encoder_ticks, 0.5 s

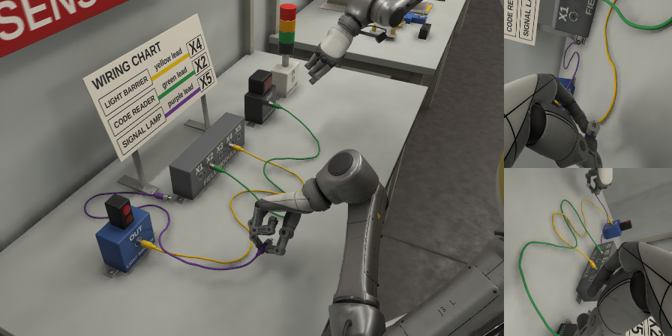R joints 100 91 -108 129 94 -22 -39, 593 -280 163, 50 -4 -87, 9 100 0, 12, tips 16 30 122, 18 71 124, 7 47 80, -11 44 71. L joints 34 45 -54 135 2 -113 37, 538 254 52, 15 59 -79, -97 23 -1, 0, tips 18 -40 122, 19 -65 123, 7 -49 67, -11 -46 60. Torso joints 681. Camera 336 808 731, 29 -72 -62, -93 -38 0
3191,3078,825,3520,3122,1798,1601,12,16,30,122,18,71,124,7,47,80,-11,44,71,2437,2556,1432,3589,2070,762,2466,0,18,-40,122,19,-65,123,7,-49,67,-11,-46,60,681

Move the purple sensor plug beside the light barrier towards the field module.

3191,3079,824,3520,3125,1798,1598,13,16,30,122,17,72,124,7,47,80,-11,44,71,2825,2640,1001,3617,2397,726,3013,0,21,-59,114,23,-45,113,7,-49,67,-11,-45,61,681
